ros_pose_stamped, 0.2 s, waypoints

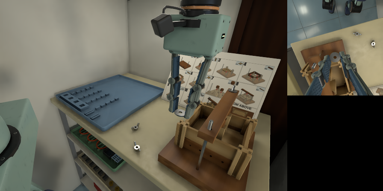R 406 -38 212, -1 0 -100, -36 93 1, 27. Base. Camera 189 -236 382, 45 77 -46, 87 -50 2
pose: {position: {x: 0.4064, y: -0.0379, z: 0.2120}, orientation: {x: 0.182, y: -0.983, z: -0.003, w: 0.004}}
gripper: {position: 0.0267}
base: {forward: 0.0000, left: 0.0000, turn_left: 0.000}

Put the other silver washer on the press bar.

pose: {position: {x: 0.4304, y: -0.0769, z: 0.2289}, orientation: {x: 0.182, y: -0.983, z: 0.000, w: 0.003}}
gripper: {position: 0.0206}
base: {forward: 0.0000, left: 0.0001, turn_left: 0.000}
